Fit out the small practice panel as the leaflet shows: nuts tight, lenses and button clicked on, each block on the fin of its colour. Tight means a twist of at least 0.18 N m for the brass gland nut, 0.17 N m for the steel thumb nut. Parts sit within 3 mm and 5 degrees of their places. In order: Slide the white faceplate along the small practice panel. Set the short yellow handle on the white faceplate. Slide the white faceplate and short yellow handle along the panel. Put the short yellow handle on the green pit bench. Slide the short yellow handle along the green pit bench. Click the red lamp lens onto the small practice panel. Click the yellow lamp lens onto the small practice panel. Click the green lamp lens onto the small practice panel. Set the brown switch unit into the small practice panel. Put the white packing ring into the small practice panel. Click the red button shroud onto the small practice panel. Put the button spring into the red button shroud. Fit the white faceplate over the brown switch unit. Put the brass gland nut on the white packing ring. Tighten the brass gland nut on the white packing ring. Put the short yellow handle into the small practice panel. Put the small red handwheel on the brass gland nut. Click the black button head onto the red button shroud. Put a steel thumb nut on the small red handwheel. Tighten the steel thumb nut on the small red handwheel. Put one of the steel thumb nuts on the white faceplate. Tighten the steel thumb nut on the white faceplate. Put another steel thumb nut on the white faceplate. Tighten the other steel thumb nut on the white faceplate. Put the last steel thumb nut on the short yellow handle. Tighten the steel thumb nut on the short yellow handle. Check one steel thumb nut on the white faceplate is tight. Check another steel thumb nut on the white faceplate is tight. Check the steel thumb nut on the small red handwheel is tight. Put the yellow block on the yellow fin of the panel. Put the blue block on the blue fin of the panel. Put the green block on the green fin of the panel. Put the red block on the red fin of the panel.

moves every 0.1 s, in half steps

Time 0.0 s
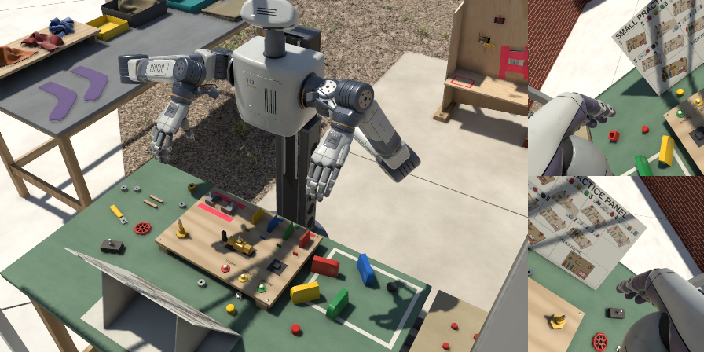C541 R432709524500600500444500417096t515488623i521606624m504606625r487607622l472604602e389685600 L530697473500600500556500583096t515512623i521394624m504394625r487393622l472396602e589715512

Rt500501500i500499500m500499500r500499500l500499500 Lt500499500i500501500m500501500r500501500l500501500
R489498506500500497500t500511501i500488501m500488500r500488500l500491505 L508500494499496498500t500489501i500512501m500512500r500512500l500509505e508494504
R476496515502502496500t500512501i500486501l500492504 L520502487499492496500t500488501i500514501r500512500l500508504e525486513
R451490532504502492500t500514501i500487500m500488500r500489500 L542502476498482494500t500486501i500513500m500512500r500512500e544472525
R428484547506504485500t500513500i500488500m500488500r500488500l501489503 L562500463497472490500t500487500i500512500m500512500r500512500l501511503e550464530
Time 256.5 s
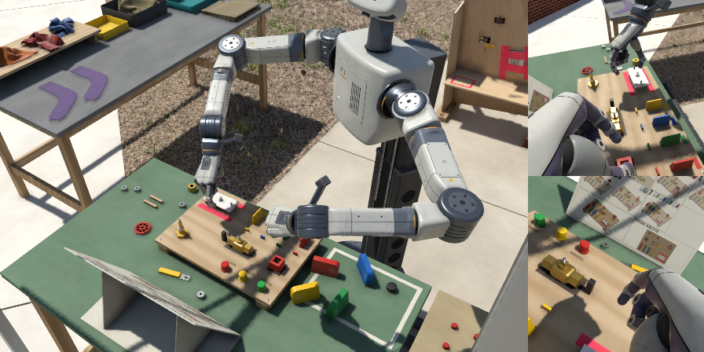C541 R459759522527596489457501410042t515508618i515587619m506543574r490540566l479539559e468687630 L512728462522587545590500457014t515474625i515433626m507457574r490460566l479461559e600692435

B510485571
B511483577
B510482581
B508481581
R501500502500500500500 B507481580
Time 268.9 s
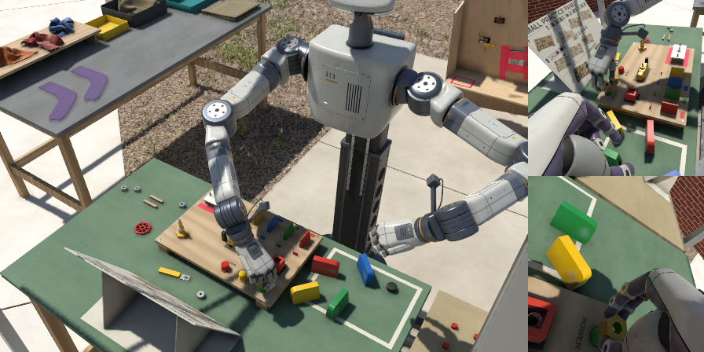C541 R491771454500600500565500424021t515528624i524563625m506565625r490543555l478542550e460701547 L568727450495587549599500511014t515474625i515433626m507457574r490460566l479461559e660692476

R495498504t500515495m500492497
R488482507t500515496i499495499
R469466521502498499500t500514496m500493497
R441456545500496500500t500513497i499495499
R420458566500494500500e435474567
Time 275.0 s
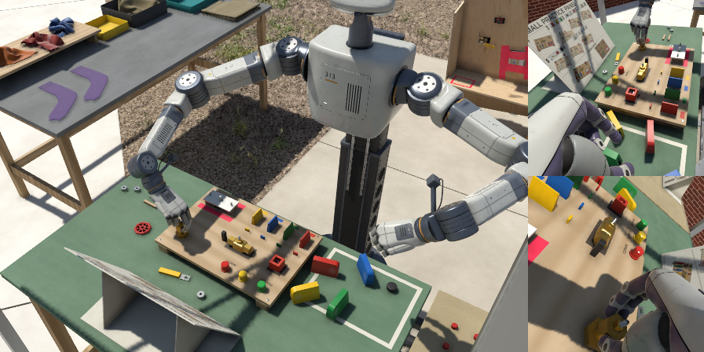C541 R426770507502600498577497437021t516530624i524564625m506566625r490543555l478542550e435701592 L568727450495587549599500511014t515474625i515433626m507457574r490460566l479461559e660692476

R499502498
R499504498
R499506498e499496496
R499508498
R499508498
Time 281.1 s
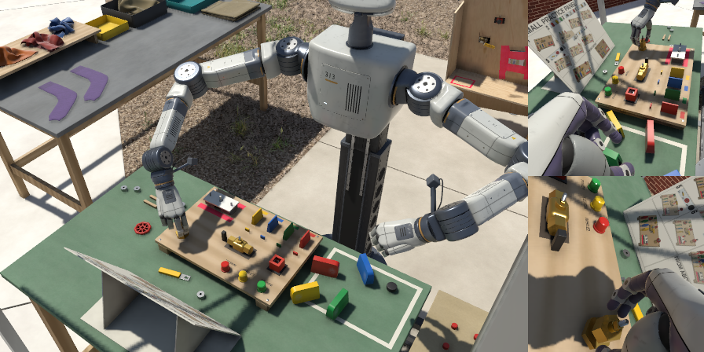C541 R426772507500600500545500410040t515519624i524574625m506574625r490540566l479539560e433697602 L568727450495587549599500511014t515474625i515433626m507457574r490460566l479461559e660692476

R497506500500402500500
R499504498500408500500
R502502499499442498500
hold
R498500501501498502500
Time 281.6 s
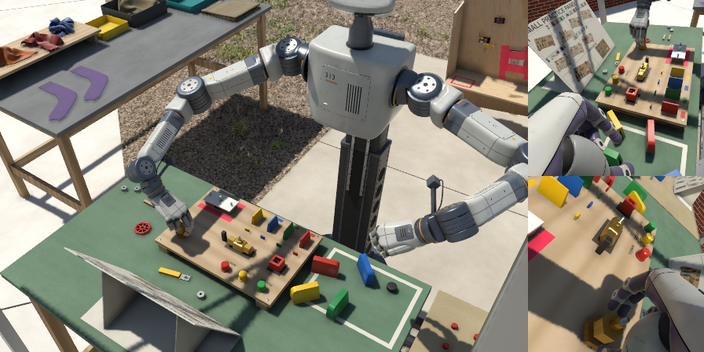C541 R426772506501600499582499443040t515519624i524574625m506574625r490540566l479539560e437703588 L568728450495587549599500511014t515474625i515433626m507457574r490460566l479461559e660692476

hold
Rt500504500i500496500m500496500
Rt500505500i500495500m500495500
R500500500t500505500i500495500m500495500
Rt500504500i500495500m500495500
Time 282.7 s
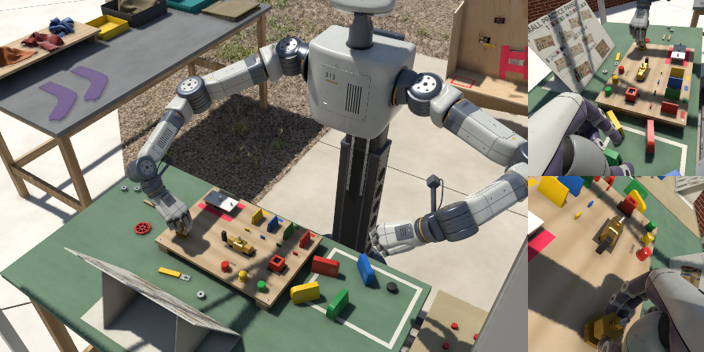C541 R426772506500600500582500443024t515527624i524566625m506566625r490540565l479539559e437703588 L568727450495587549599500511014t515474625i515433626m507457574r490460566l479461559e660692476

R498502501500502500500t501515496i499490498m500492497l501500497
R498502501500534500500r500500497
R500502503501574502500r500500497l501501497e482486572
R501502504500592500500i498491497m500495498
R502502503498588501500m500496499r500500497l500500498e484462568
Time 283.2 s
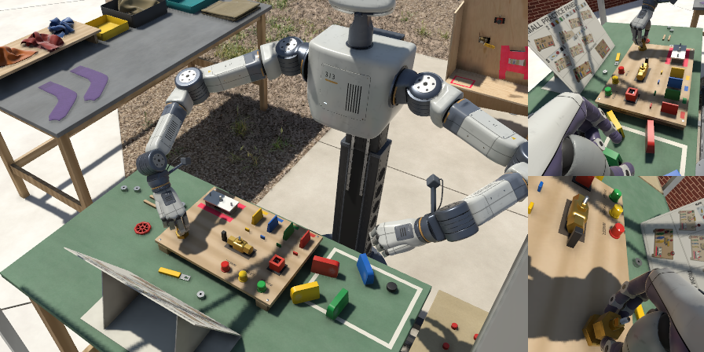C541 R426773507499600500548501412020t513529623i524565626m506563624r491540561l479540555e434701599 L568727450495587549599500511014t515474625i515433626m507457574r490460566l479461559e660692476

R502502503500580500500t504513497r500500497l500500498
R503502500500574500500
R503502500499564498500
R503502500497558500500r499501498l500501498e495470506
R504502499500558500500
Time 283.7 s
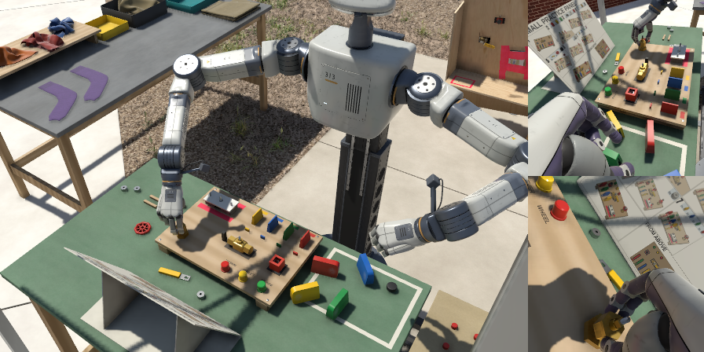C541 R426773507499600500492500400020t513529624i524565625m506563625r490540557l479540552e432693606 L568727450495587549599500511014t515474625i515433626m507457574r490460566l479461559e660692476

R504502499500562500500
R504502499500562500500t505513496r500502499l500501499
R504502499498564501500
R503502498500578500500
R505502496500596500500e507526457
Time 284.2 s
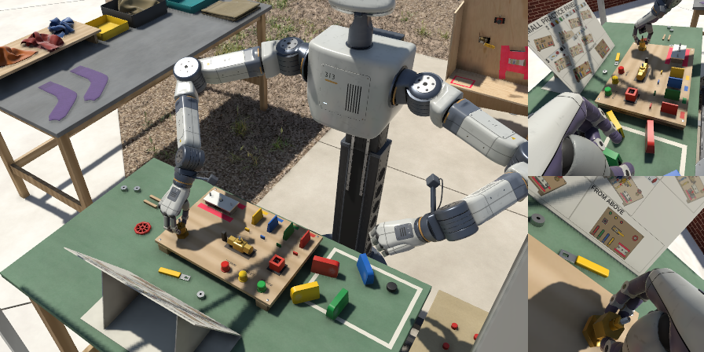C541 R426773507500600500438500422020t514529623i524565625m506563625r490542556l478542551e433695605 L568727450495587549599500511014t515474625i515433626m507457574r490460566l479461559e660692476

R504500495498608501500t506514497r500501500
R504500495500612503500e515526421
R502502493501612502500
R502502493501612502500
R501502492500612500500e535532403
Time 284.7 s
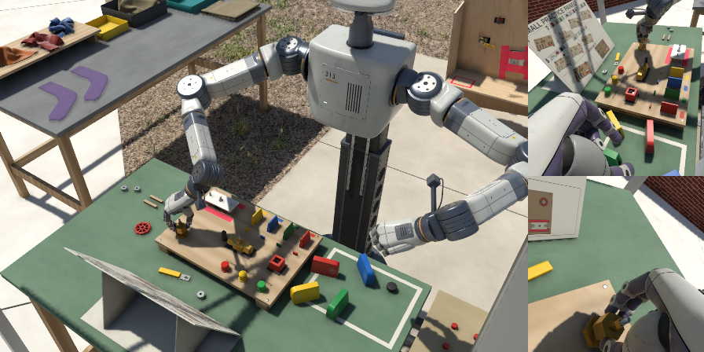C541 R427773507500600500400500504020t513528624i524565625m506562625r490543556l478541551e437702587 L568727451495587549599500511014t515474625i515433626m507457574r490460566l479461559e659692476

R500502493500610500500
R500502493501582502500t507515496m500497499
R500502493501540502500
R498502494
R498502494500502500500t509515496
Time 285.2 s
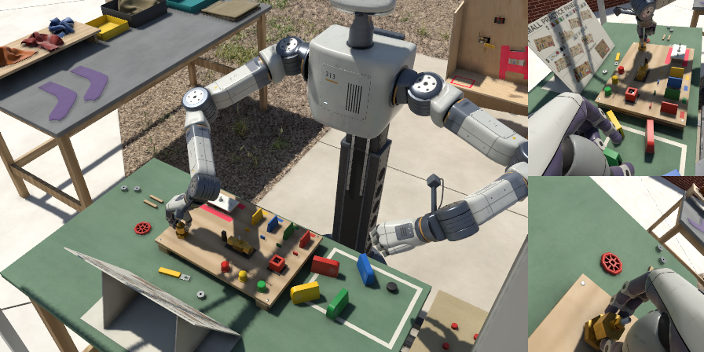C541 R427773507500600500413499549020t513529624i524565625m506563625r490543556l478541551e442706575 L568727450495587549599500511014t515474625i515433626m507457574r490460566l479461559e660692476

hold
hold
R496500495t505510498i499494499m500498499
R496498495t501502500i500499500m500499500
Rt500498500i500501500m500502500
R498500494500492500500t500497500i500503500m500504500
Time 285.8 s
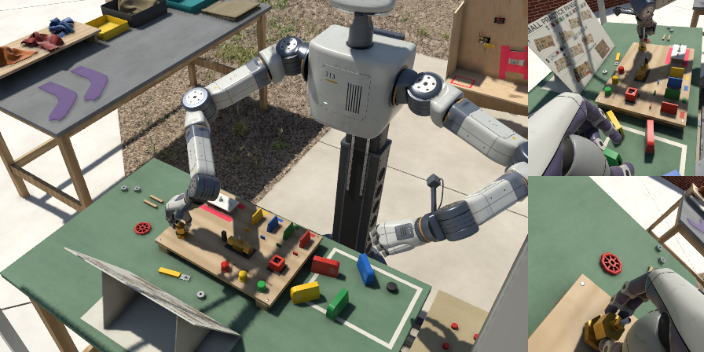C541 R427772507500600501413499549023t513527624i524566626m506563625r490543556l478541551e442706575 L568727450495587549599500511014t515474625i515433626m507457574r490460566l479461559e660692476

R499500496500454500500t500494500i500507500m500508500r500500501l500500501e482482529
R500500497500412500500t501492500i500508500m500510500r500499502l500499503
R501498502500386500500t501494500m501509500r500498506l501497504
R501500504500380500500t501497500m501504500r500499504l501498505e467470595
R500498503500378500500t501500500l500499503
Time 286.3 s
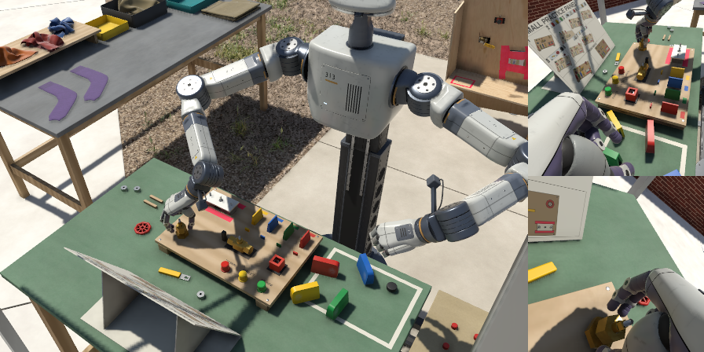C541 R427773507499600501402499482041t514519624i524574625m506576625r490541561l479539555e436701590 L568727450495587549599500511014t515474625i515433626m507457574r490460566l479461559e660692476

R500498500500380500500m500499500r500498503l500500502e479466589
R500500500499386498500m500499500r500498504l500500502
R500500500500392497500e489460548
R498500501499408498500l501500502
R497498500497426500500r500501501
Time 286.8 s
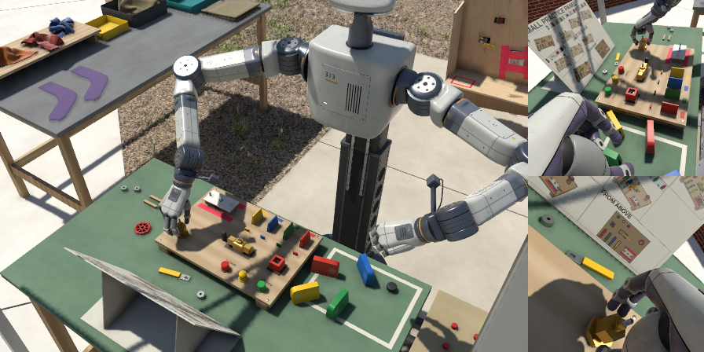C541 R427772507499600501456501410040t515519624i524574625m507575625r490539565l479539558e432692605 L568727450495587549599500511014t515474625i515433626m507457574r490460566l479461559e660692476

R498500501499440498500
R497498500500444500500l500500501
R499498498500444500500
R499500498500444500500
R499500498500444500500e504532492
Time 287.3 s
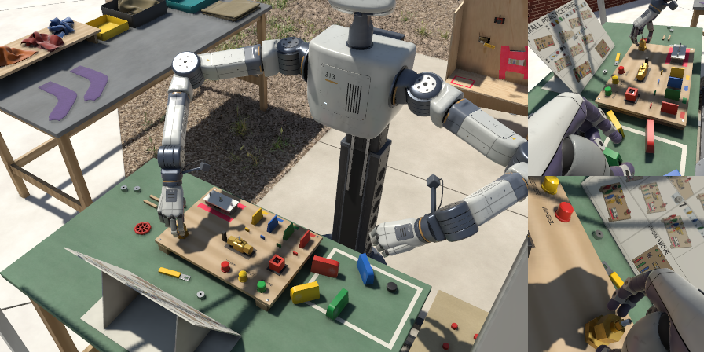C541 R426772507499600500505501400040t515519624i524574625m507575625r490540566l479539559e432690604 L568727450495587549599500511014t515474625i515433626m507457574r490460566l479461559e660692476

R500502500500442500500e508548494
R500500500500438500500e511556484
R500500500502420499500e517560459
R500502500502402499500
R502504499500388497500
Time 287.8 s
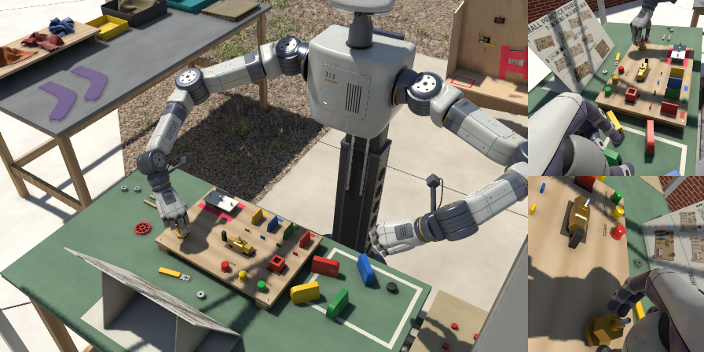C541 R426772507499600501562501421040t515519624i524574625m507575625r490540566l479539560e435703597 L568727450495587549599500511014t515474625i515433626m507457574r490460566l479461559e660692476

R500504497500386500500
R502500499500420500500
R502498499
hold
hold
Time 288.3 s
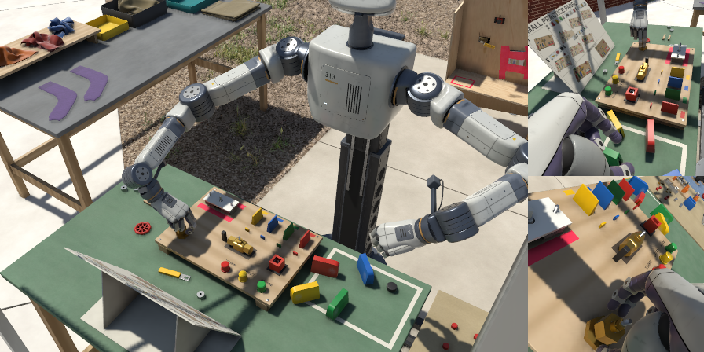C541 R426773506500600500594500465040t515519624i524574625m507575625r490540566l479539560e440705580 L568728450495587549599500511014t515474625i515433626m507457574r490460566l479461559e660692476

hold
hold
hold
R499502498
hold
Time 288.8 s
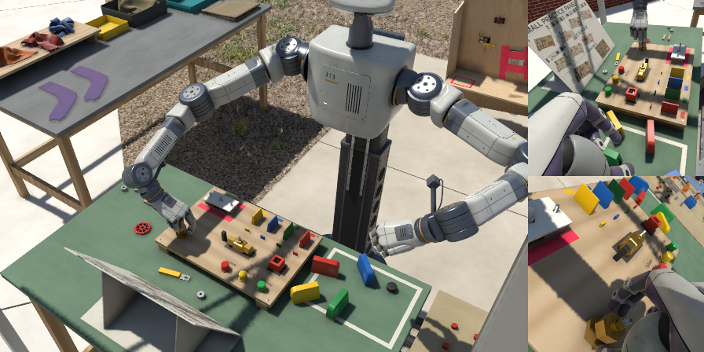C541 R426773506500600500594500465040t515519624i524574625m507575625r490540566l479539560e440705579 L568727450495587549599500511014t515474625i515433626m507457574r490460566l479461559e660692476

hold
hold
Rt500505500i500495500m500495500
hold
Ri500495500m500495500
Rt500504500i500495500m500495500
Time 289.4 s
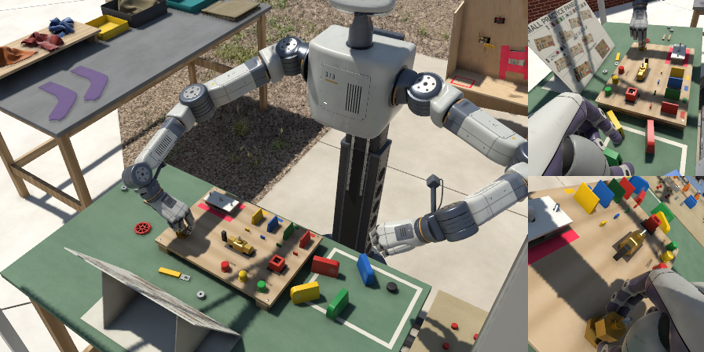C541 R426773506500600500594500465031t515524624i524570625m507570625r490540566l479539560e440705579 L568727450495587549599500511014t515474625i515433626m507457574r490460566l479461559e660692476

Rt500504500i500495500m500496500
Rt500504500i500495500m500495500
R500500500t500504500i500500499m500501500
Rt500502499i500498499m500499499
Rt501508498i499495499m499496499r500500498l500500499
R500500500500498500500t501513496i499491498m499492497r500500497l501500497
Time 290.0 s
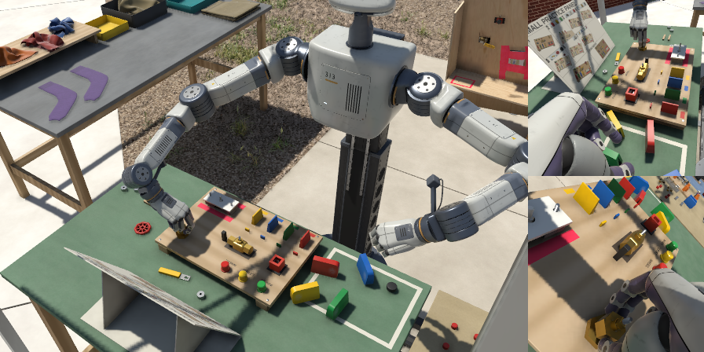C541 R426773506500600500594500465024t515528624i524567625m506567625r490540565l479539559e440705579 L568727450495587549599500511014t515474625i515433626m507457574r490460566l479461559e660692476

R500500500500520500500t501515496i499491498e490494523
R500500500500564500500i499491498m500493498r500500497l501501497
R500500503500600500500m500495499r500500497l501500497
R501500504497608500500m500497499e473488613
R501500502497604500500t504514496i498491497r500500497l500500498
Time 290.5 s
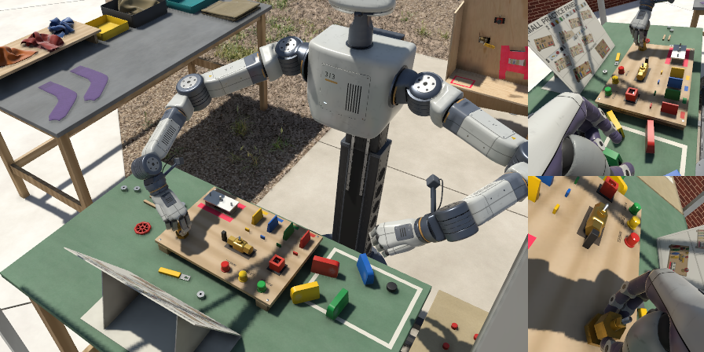C541 R426773507499600501562501421020t513529624i524565626m506563624r491540561l480539555e435703596 L568727450495587549599500511014t515474625i515433626m507457574r490460566l479461559e660692476

R501500502499588498500
R502500499500574500500r499501497l500501498
R502500499498566501500
R503500500498566501500
R503500500500566500500t505514496r500501499l500501499
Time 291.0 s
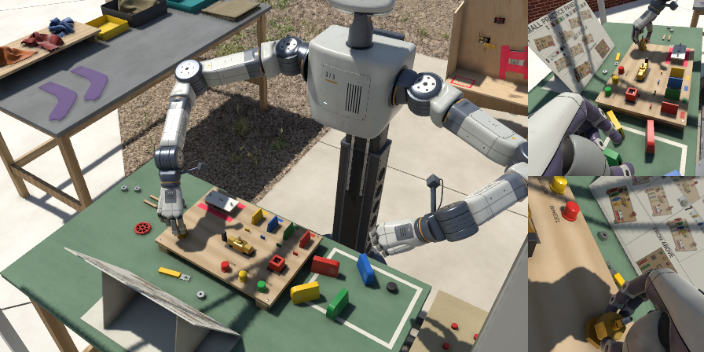C541 R426773507500600500500500400020t513529624i524565625m506564624r490541557l479540552e433698607 L568727450495587549599500511014t515474625i515433626m507457574r490460566l479461559e660692476

R503500498500566500500
R503500498500568500500
R503500498498578501500r500501499l500501499
R503500498498590501500
R502500496500600503500
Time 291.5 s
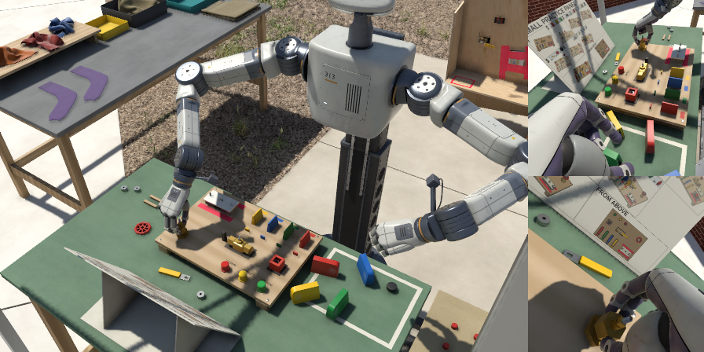C541 R426773507500600500441500419020t514529624i524565625m506564624r490542556l478542551e434701607 L568727450495587549599500511014t515474625i515433626m507457574r490460566l479461559e659692476

R502500496501612502500e514534429
R501500494501618502500
R500500493501622502500
R500500493501622502500e536534395
R501500494501624502500
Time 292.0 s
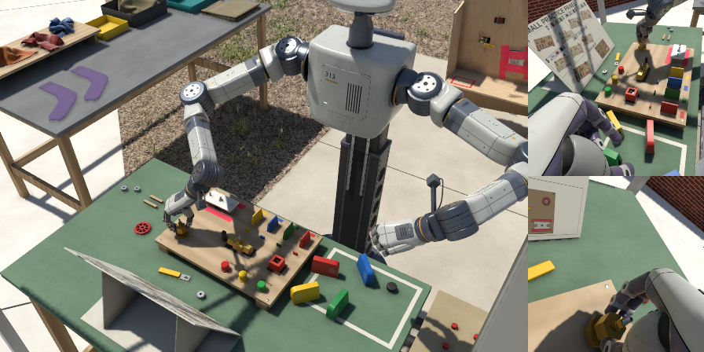C541 R427773507500600499400500504020t513529624i524565625m506563624r490542556l478542551e439710587 L568727450495587549599500511014t515474625i515433626m507457574r490460566l479461559e659692476

R499498496501602502500
R499498496503556500500t507515496m501497500r499501500
hold
hold
R498500497500502500500
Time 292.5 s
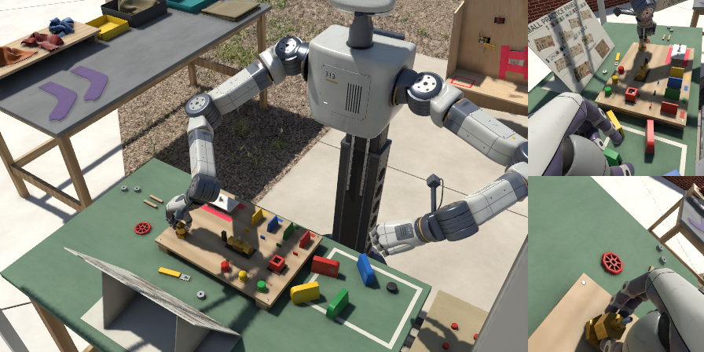C541 R427773507500600500413500548020t513529624i524565625m506563625r490543556l478542551e444713576 L568727450495587549599500511014t515474625i515433626m507457574r490460566l479461559e660692476

hold
hold
R498498494t506512497i499493498m500498499
R498496494t502505499i499497499m500499499
Rt500499500i500501500m500501500
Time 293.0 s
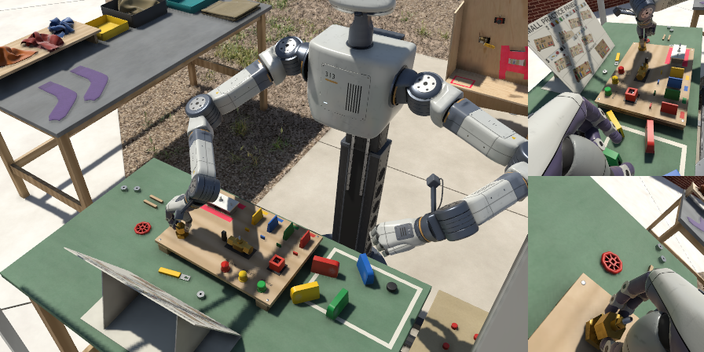C541 R427773507500600500413500549022t513528624i524565625m506564625r489543556l478542551e445713576 L568727450495587549599500511014t515474625i515433626m507457574r490460566l479461559e660692476

R496496495500492500500t500497500i500503500m500503500
R496496495500458500500t501495500i500505500m500505500
R499498498500418500500t502492500i500508500m500509500r500498504l500499501e466474561
R500500500500396500500i500506500m500509500r500499503l501498505
R501500504502390499500t501496500m500505500r501497504l500498504
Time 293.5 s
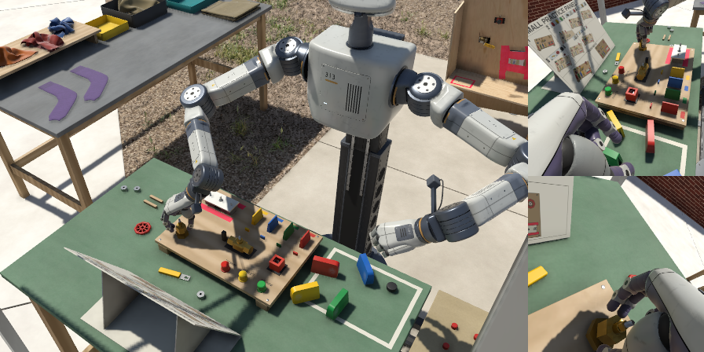C541 R427773506499600500400499497040t514520624i524574625m506575625r490541559l478540554e439709586 L568727450495587549599500511014t515474625i515433626m507457574r490460566l479461559e660692476

R500498503502388499500m500501500r500499505l501498504
R501498502500390500500m500499500l500499504e477466585
R500500500500390500500r500501503l501500504
R500500500499392498500r500500502l500500502
R498500501499404498500r500500502l500500501e489462541
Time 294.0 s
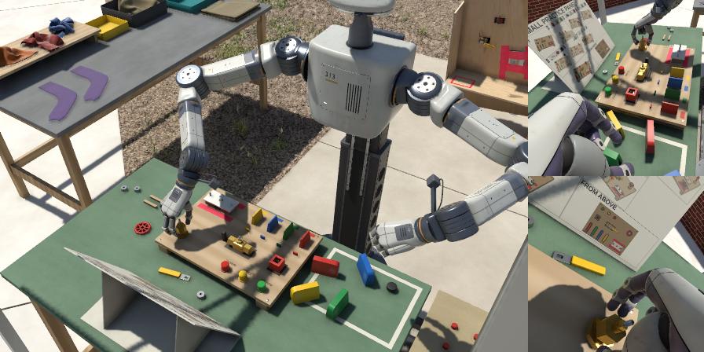C541 R427773507500600501443500418041t514519624i524574625m506575625r490540565l478539559e434702605 L568727450495587549599500511014t515474625i515433626m507457574r490460566l479461559e660692476

R498500501499416498500l500500501
R498498501499426498500
R497500500499430498500
R497500500499434498500
R497500500500436500500
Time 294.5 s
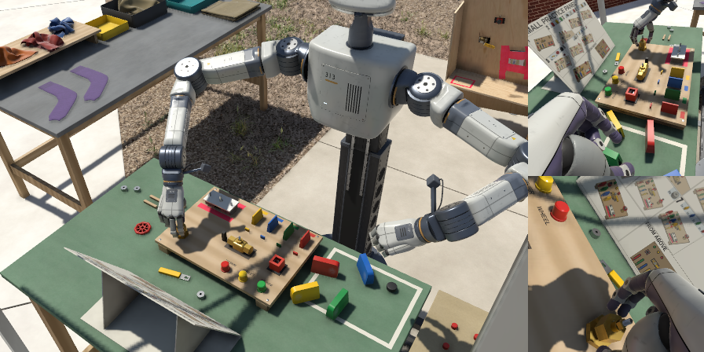C541 R426773507500600500501500400041t514519624i524574625m506575625r490540566l478539560e433696607 L568727450495587549599500511014t515474625i515433626m507457574r490460566l479461559e660692476

R499500498500432500500
R500500497500424500500e512548473
R500500497499418498500e518558461
R501502502499408498500
R500500500500398500500
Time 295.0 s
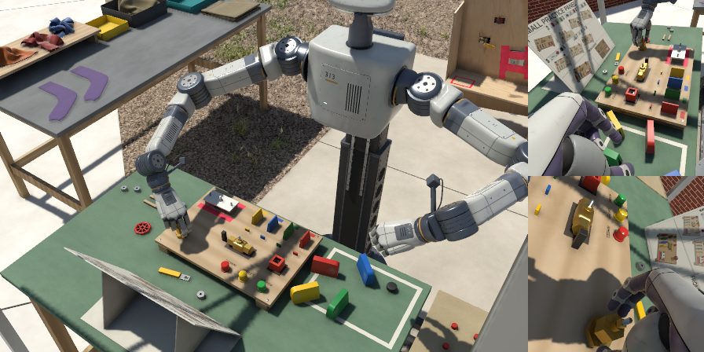C541 R426773507500600500565500424041t514519624i524574625m506575625r490540566l478539560e436706599 L568727450495587549599500511014t515474625i515433626m507457574r490460566l479461559e660692476

R502502499500390500500
R500502497500394500500
R500500497500426500500
hold
R498500504
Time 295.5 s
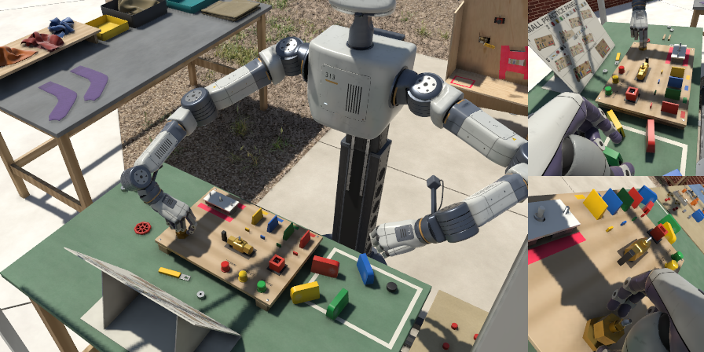C541 R426773506501600499597499474041t514519624i524574625m506575625r490540566l478539560e442707576 L568728450495587549599500511014t515474625i515433626m507457574r490460566l479461559e660692476

hold
R498500501501500502500
Rt501504500i500496500m500496500
hold
Rt500504500i500496500m500495500
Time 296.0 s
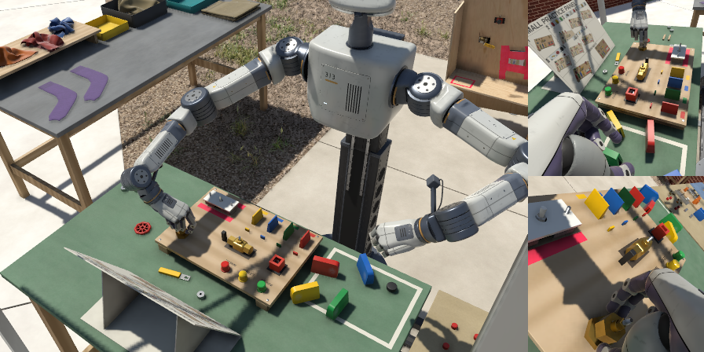C541 R426773506500600500597500474034t515522624i524571625m506571625r490540566l478539560e442707576 L568728450495587549599500511014t515474625i515433626m507457574r490460566l479461559e660692476

Rt500503500i500496500m500496500
Rt500503500i500496500m500496500
Rt500503500i500496500m500496500
Rt500503500i500496500m500496500
Rt500503500i500501500m500501500
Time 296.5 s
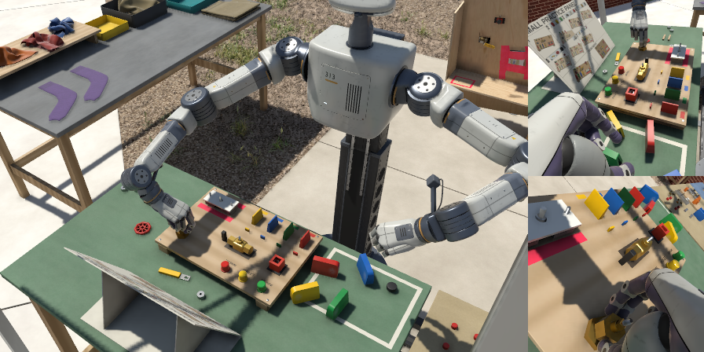C541 R426773506500600500597500474026t515526624i524566625m506566625r490540566l478539560e442707576 L568727450495587549599500511014t515474625i515433626m507457574r490460566l479461559e660692476

Rt500499500i500499500m500499500
Rt500504499i499497499m500497499l501500499
Rt501510498i499493499m500494498r500500497l501500497
Rt501515496i499492498m500492497
R498502501500518500500r500500497l501500497
R498502501501558502500i499492498m500492498r500500497l501501497e474500572
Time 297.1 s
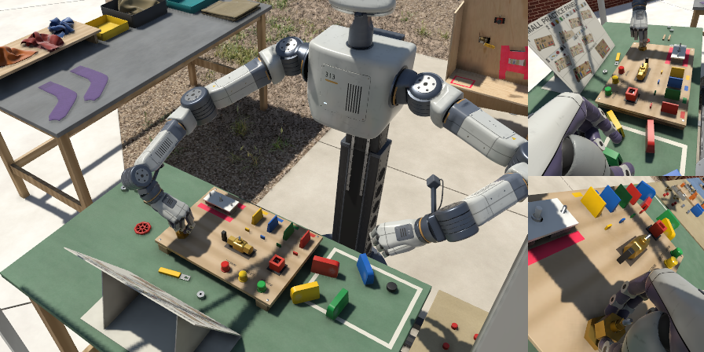C541 R426773506500600500594500467023t515528624i524565625m506565625r490540562l479539556e441707577 L568728450495587549599500511014t515474625i515433626m507457574r490460566l479461559e660692476

R497502502501594502500
R498502504500608500500i499492498r500500497l500500498
R498500504497604500500t503513497r500501497l500500498e478488607
R500500503497594500500
R500502503498586501500
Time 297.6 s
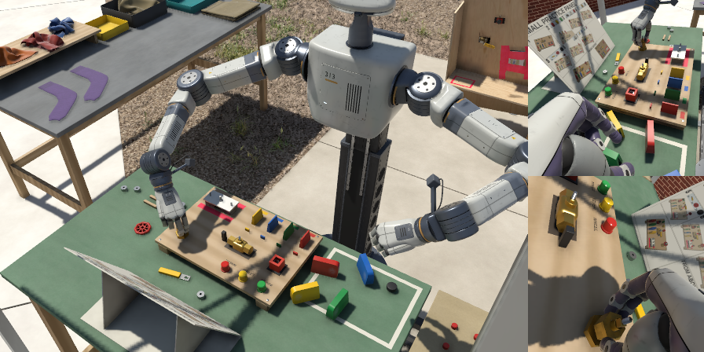C541 R426773507499600501538501407021t514529623i524565625m506564625r490541558l479540553e435705602 L568727450495587549599500511014t515474625i515433626m507457574r490460566l479461559e660692476

R501502502500580500500t504512497i498491497r500501498l500501498
R501502502500576500500
R501502502500572500500
R501502502498572501500t504513497r499501499l500501499
R503502500498574501500
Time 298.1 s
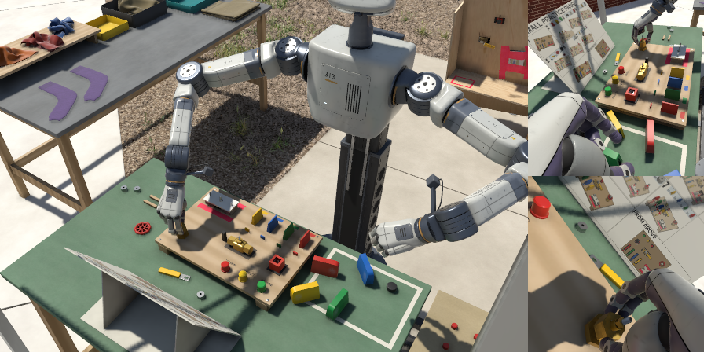C541 R426773507500600500475500403021t514529624i524565625m506563625r490542556l478541551e434701609 L568727450495587549599500511014t515474625i515433626m507457574r490460566l479461559e660692476

R503502500498578501500
R502502499500588500500
R502502499500598500500
R502502499501608502500
R500502497501612502500
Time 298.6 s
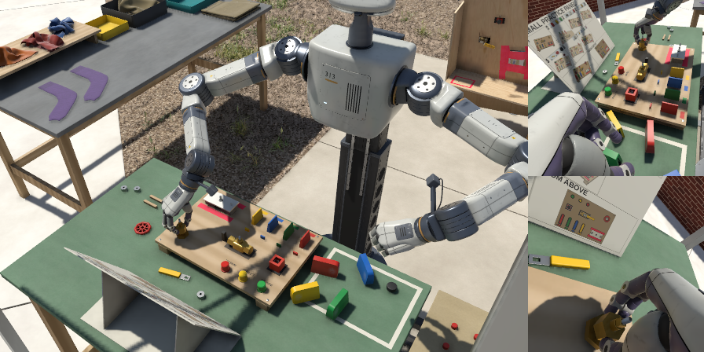C541 R427773507500600500413500450021t514528624i524565625m506563625r489542556l478542551e436708603 L568727450495587549599500511014t515474625i515433626m507457574r490460566l479461559e659692476

R500502497501612502500t505513497
R500502497501612502500e532534403
R499502496501612502500
R499502496501610502500
R499502496502582503500
